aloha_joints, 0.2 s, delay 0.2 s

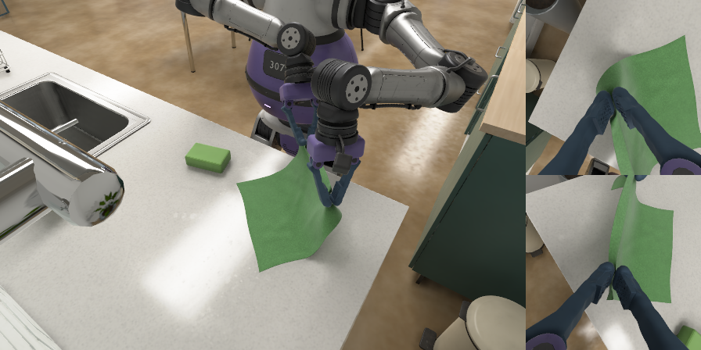R joints 101 -19 -99 70 -108 56 53, 485 275 1028, 47 44 -76, 71 -70 3, 1. L joints 81 48 -65 80 -114 100 -109, 604 395 1026, 21 16 -96, 71 -70 3, 1. Torso joints 231. Camera 1007 525 1491, -58 -41 -71, -57 82 -1
[1.411, 0.836, -1.134, 1.391, -1.989, 1.752, -1.897, 0.01, 1.771, -0.333, -1.724, 1.217, -1.889, 0.971, 0.933, 0.01, 0.231]

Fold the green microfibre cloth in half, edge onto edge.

[1.428, 0.780, -1.147, 1.323, -2.004, 1.758, -1.892, 0.00, 1.761, -0.294, -1.719, 1.219, -1.872, 0.954, 0.880, 0.00, 0.231]
